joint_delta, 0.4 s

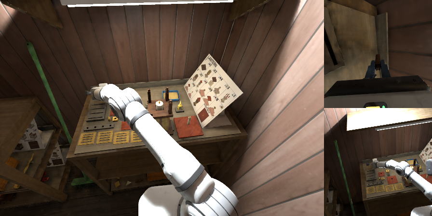R joints -37 69 52 -72 29 1, 816 445 77, 81 3 -59, 59 3 81, 16. Torso joints 530. Head -6 46. Camera 4 143 722, 69 -7 -72, -10 -100 0

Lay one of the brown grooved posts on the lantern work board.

R499503499498500503496 E500500
